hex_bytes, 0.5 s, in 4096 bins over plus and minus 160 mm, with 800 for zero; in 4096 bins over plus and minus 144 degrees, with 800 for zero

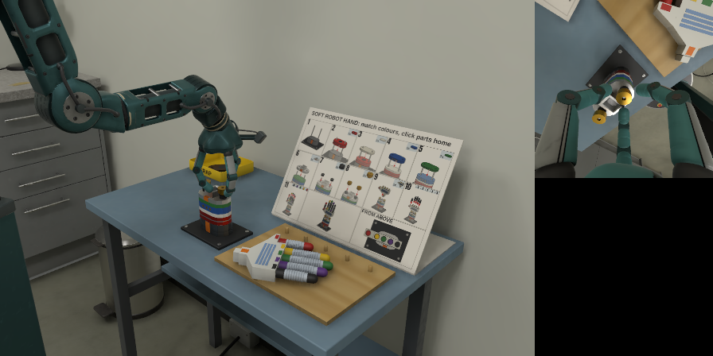R -109 456 1071, 0 100 0, -51 0 -86, 42, tips 0 -29 153, 26 15 152, -25 14 153. Base. Camera 590, 0 38 93, 100 1 0

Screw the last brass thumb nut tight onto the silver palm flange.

8067FD7EC7FC8054EBB66800800800800800800800800800800800800
